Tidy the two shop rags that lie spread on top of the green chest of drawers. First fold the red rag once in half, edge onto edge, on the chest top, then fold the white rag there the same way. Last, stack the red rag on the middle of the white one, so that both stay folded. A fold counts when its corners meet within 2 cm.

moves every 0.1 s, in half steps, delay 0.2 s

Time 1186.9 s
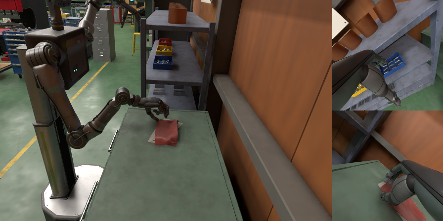C528 R500650513548588503586453521033t518531648i528581649m507582649r488548579l474546571e392672488 L439554675500600500400500502114t518513647i525376648m505375649r485375645l467377622e354523735

Rt500498500
Rt500497500
R497502499
R499504503
R501504506
R502504510
R506502513
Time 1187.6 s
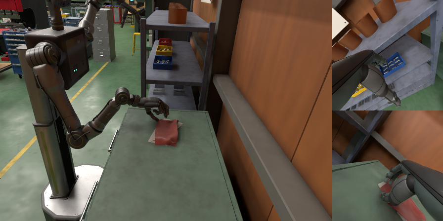C528 R500650513548588503586453521033t517530648i528581649m507582649r488548579l474546571e392673488 L439554675500600500400500502114t518513647i525376648m505375649r485375645l467377622e354523735

R509502514
R510502513
R510502513t502496501
R511502508
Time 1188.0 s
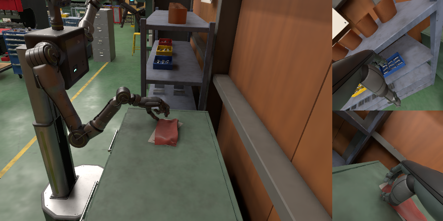C528 R501650515548588503586453521033t517531648i528581649m507582649r488548579l474546571e393673492 L439554675500600500400500502114t518513647i525376648m505375649r485375645l467377622e354523735

R510502507
R508502503
Rt502497501
hold
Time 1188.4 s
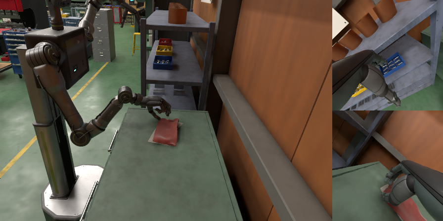C528 R503650517548588503586453522034t517530648i528581649m507582649r488548579l474546571e395672494 L439554675500600500400500502114t518513647i525376648m505375649r485375645l467377622e354523735

hold
Rt502497500
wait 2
R502502499t502497501
R504502503
R508502503
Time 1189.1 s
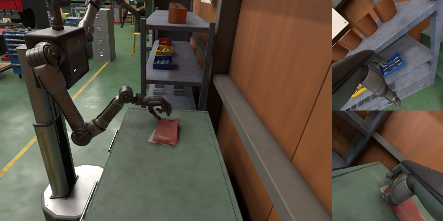C528 R503650517548588503586453522034t518530648i528581649m507582649r488548579l474546571e395672495 L439554675500600500400500502114t518513647i525376648m505375649r485375645l467377622e354523735

R508502503
R510502502
R507502501
R506502499
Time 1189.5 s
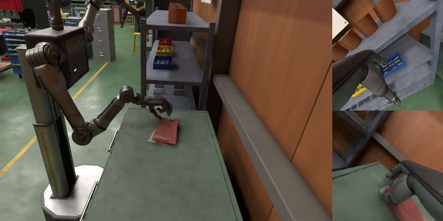C528 R505650518548588503586453522034t519530648i528581649m507582649r488548579l474546571e396672495 L439554675500600500400500502114t518513647i525376648m505375649r485375645l467377622e354523735

hold
Rt500498500
hold
hold
